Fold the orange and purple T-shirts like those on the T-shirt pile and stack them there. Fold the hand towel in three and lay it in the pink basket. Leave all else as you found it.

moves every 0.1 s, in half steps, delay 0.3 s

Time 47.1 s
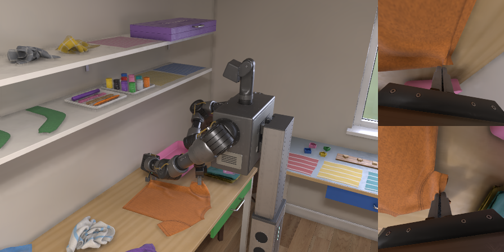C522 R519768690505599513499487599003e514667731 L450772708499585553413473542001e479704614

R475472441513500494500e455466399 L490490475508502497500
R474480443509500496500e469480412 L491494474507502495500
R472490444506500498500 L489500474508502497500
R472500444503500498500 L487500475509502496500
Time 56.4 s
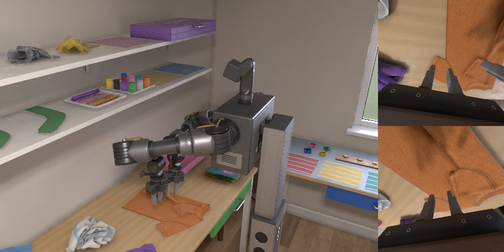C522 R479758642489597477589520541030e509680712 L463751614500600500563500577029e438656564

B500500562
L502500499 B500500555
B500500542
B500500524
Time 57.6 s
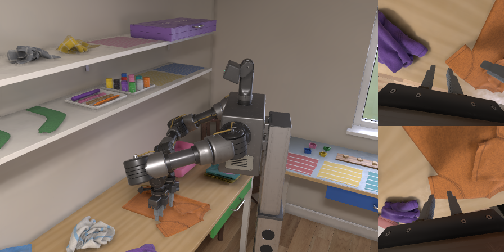C522 R476759617495597475575520563030e487680693 L468751585500600500541500591029e455656532

R459508525494524495500 L502512513500510500500
R448510527494528495500 L503514515500512500500
R443510526493530493500 L506516515500514500500
R442512529493532493500 L505516514500514500496
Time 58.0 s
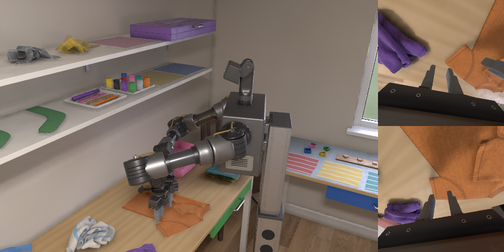C522 R472759618495596473580520557030e488681696 L468752586500600500544500590029e455658533

R442510529493532493500 L504516512500514500500
R443510531494532495500 L504518512500514500500
R443508531494532495500 L505518514500514500500
R442510529494532495500 L505516514500512500500
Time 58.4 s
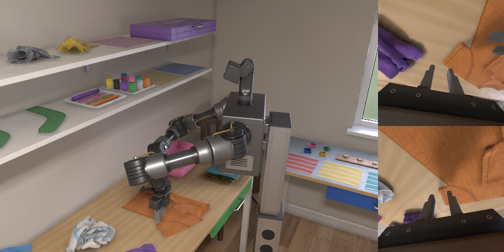C522 R461762624494595470591518537030e489682700 L469755589500600500552500585028e454660537

R444508528493532493500 L502516513500512500500
R445506527491530494500 L502516513500514500500
R446506528494530495500 L502518513501514502503
R446506528494532495500 L503518515501514502500
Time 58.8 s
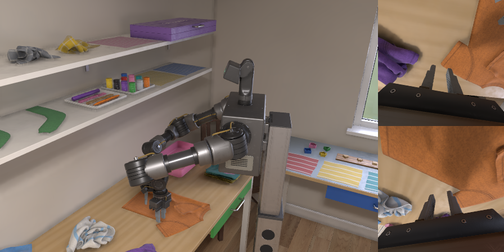C522 R449764630491594467598515515030e490683701 L470759592500600500560500580028e454663540

R445508529494532495500 L505518514500512500500
R442508532493532493500 L505516514500512500500
R442510532493532493500 L505514514500514500495
R443510531494532495504 L506512515502514499500
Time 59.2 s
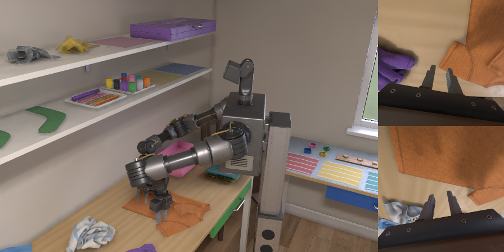C522 R438765636488593464599510492030e490683699 L470763594500600500568500574031e455666543

R444510528494530495500 L506514515502514499500
R444510528494530495500 L505516514500512500500
R455510522494526495500 L503514510500510500500
R467510519496520498500e492482420 L501510509500508500500
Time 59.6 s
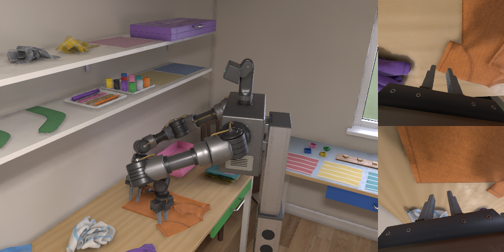C522 R426767642484592463595504470034e488681692 L471766597500600500574500567026e455668546

R479502512e497488448 L501506504
R490498507500504500503e499496478
Re499498496
hold
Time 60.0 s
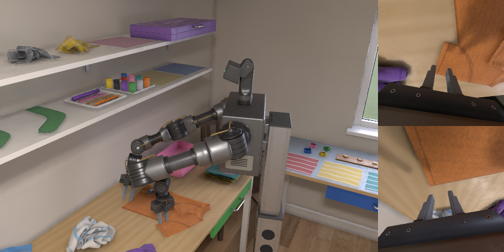C522 R418769647481591462589500455034e486678677 L471768600500600500579500562026e455670549

R500500500501500502494
hold
R500500500 L500500500
hold
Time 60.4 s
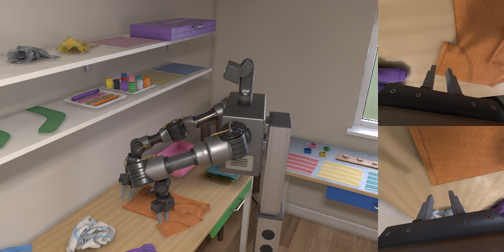C522 R417769647481590462589500454037e486677677 L471769600500600500579500561026e455670549

hold
R499510496500502500500 L503512500
R500522490 L503528500
R501536487 L504542499
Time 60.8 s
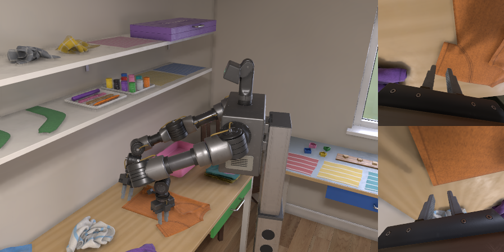C522 R417769647480591462589500454031e486678678 L471769600500600500579500562026e455670549

R499542488 L504548499
R499544488 L507546500
R501534487 L506534498
R505520489500498500500 L506518498
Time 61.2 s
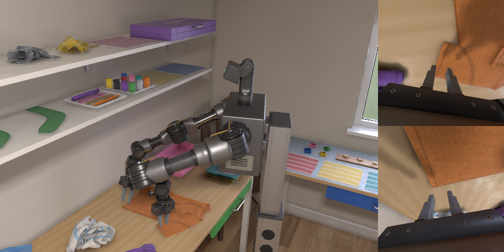C522 R417774646480591463589500454031e488682672 L472775600500600500579500562026e457675549

L502506499
hold
hold
hold
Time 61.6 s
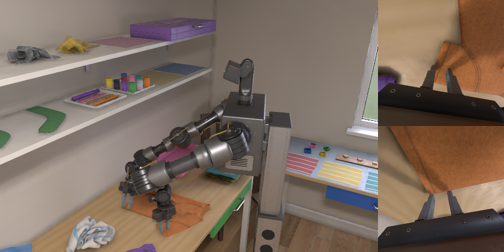C522 R417780643481591463589500454031e491687671 L473781599500600500579500561026e459678549

L500500500
R499502498 L500502500
R499504498 L500504500
R500504497 L501506502
hold
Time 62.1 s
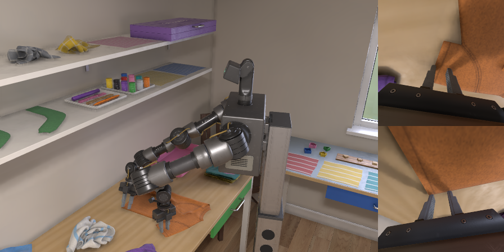C522 R417780643481591463589500454031e492687671 L473781599500600500579500561026e459678549

L500502500
hold
hold
R507504510498504501500e489486515
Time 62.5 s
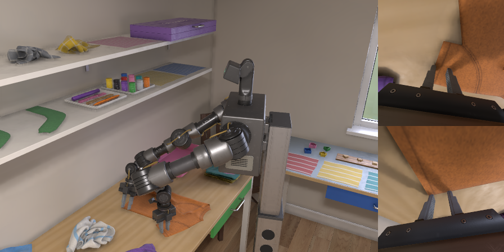C522 R417780643481591463589500454031e492688671 L473782599500600500579500562026e459679549

R515500511500502500500e479470532
R515492504e481472528
R508494497502496499500e493488510
R503498498e500498500
hold
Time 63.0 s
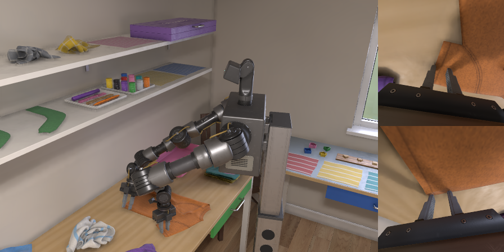C522 R419781644480590463588500453031e489684675 L473782599500600500579500562026e459679549

hold
hold
R500502500 L500504500
R499504498
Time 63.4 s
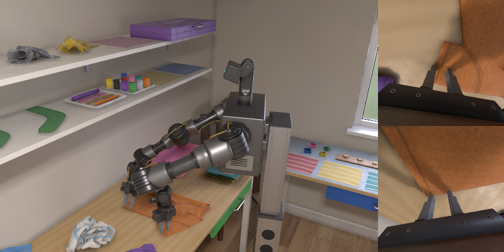C522 R419780644481591463589500455031e489684675 L473782599500600500579500562026e459679549

R499506496
R498506497
R499506498 L500504500
R500506497500500500494 L501504502500500500494
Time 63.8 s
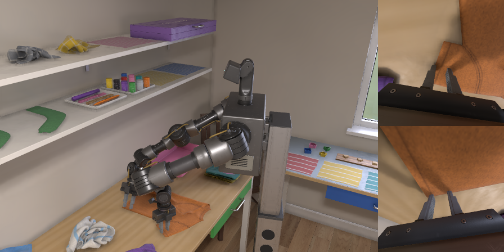C522 R419781644481591463589500454031e490685673 L473782599500600500579500562026e459679549

R502506496 L503504500
R504506495499500498490 L504506502500500500490
R507506495499500498490 L505506504
R509506496500500500490 L505504504500500500490
